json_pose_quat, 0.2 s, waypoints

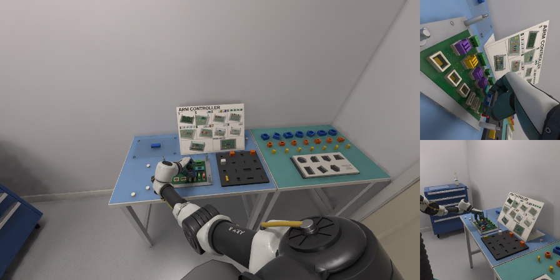R 567 -305 59, -27 -53 -80, 86 -50 4, 13, tips 15 27 124, 15 65 125, 6 45 63, -10 42 56, -22 42 51. Base. Head -36 40. Camera 69 -53 761, 61 -45 -65, -59 -81 1
{"arm": {"position": [0.567, -0.305, 0.059], "rotation": [0.174, 0.826, 0.466, -0.264], "gripper": 0.013, "thumb": [0.015, 0.027, 0.124], "index": [0.015, 0.065, 0.125], "middle": [0.006, 0.045, 0.063], "ring": [-0.010, 0.042, 0.056], "little": [-0.022, 0.042, 0.051]}, "base": [0.000, 0.000, 0.000], "head": [-0.627, 0.697]}

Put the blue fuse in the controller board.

{"arm": {"position": [0.567, -0.306, 0.062], "rotation": [0.168, 0.830, 0.468, -0.253], "gripper": 0.000, "thumb": [0.016, 0.036, 0.122], "index": [0.016, 0.056, 0.123], "ring": [-0.011, 0.043, 0.056], "little": [-0.021, 0.041, 0.051]}}
